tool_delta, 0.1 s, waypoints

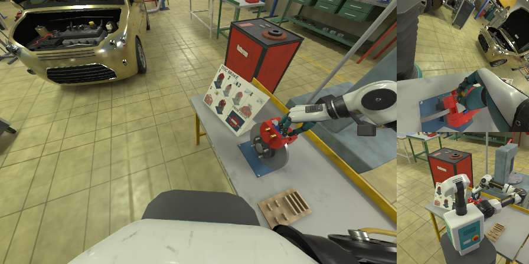R 336 412 288, 0 100 0, -91 0 42, 4, tips 14 36 124, 24 53 126, 6 57 125, -10 42 56, -22 42 51. Base. Camera 1478, 0 82 58, 100 0 0

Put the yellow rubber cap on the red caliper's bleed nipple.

R499499516500500500496t502512496i499494498m500495498r501499501l500500500 B500500500
